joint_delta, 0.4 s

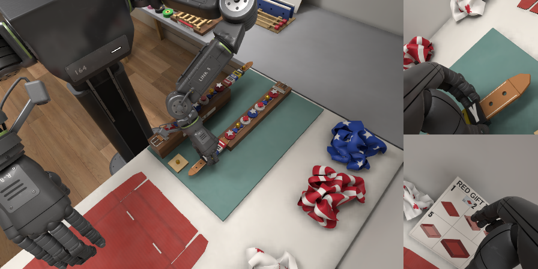R joints 129 48 -110 97 89 -72 48, 572 -222 401, 0 0 -100, 100 0 0, 81, tips 13 -10 103, 18 89 104, 3 89 105, -11 90 102, -24 88 86. L joints 89 27 -123 115 34 -71 114, 470 70 45, 0 0 -100, -100 -7 0, 27, tips 12 -19 104, 20 -58 105, 6 -59 105, -8 -36 47, -18 -35 43. Torso joints 736. Base. Camera 772 -135 723, -46 31 -83, 67 74 -9

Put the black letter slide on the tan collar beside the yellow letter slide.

L500500500500500500500504t500503500i500498500m500498500r500500500l500500500 B500500500
